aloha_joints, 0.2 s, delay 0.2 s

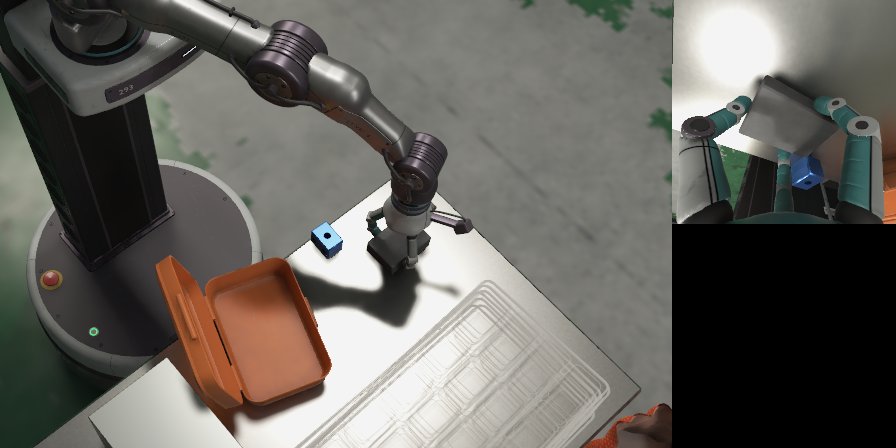R joints -25 88 37 54 114, 515 209 27, 0 0 -100, 0 -100 0, 67, tips 0 -42 123, 34 20 123, -34 20 123. Torso joints 730. Camera 943 -397 1417, -33 34 -88, 66 75 5
[-0.428, 1.538, 0.650, 0.949, 1.996, 0.56, 0.000, -0.042, 0.123, 0.034, 0.020, 0.123, -0.034, 0.020, 0.123, 0.730]

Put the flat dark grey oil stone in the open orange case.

[-0.430, 1.365, 0.818, 0.954, 1.998, 0.44, 0.000, -0.037, 0.122, 0.019, 0.011, 0.119, -0.019, 0.011, 0.120, 0.730]
